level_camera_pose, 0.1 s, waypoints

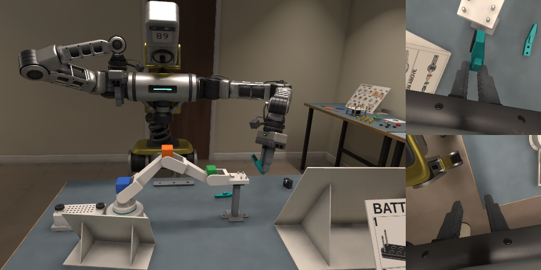R -309 186 1027, 0 100 0, 8 0 -100, 35. L 216 352 829, -19 95 -25, -30 19 94, 15. Base. Camera 513, 1 28 96, 100 -4 0
R423547507500600500508500400035 L554588457481595475470519594015 B500500500

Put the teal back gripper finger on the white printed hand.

R423546507500600499508499400035 L551583456474595481427493568001
